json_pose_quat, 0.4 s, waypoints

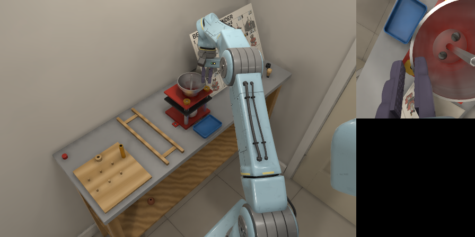R 558 -323 997, -27 33 -90, 74 67 2, 13. Base. Camera 19 331 1705, 49 -46 -74, -69 -73 0
{"arm": {"position": [0.558, -0.323, 0.997], "rotation": [0.195, -0.396, -0.892, -0.099], "gripper": 0.013}, "base": [0.000, 0.000, 0.000]}

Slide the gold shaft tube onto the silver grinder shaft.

{"arm": {"position": [0.566, -0.287, 1.026], "rotation": [0.187, -0.413, -0.886, -0.096]}}
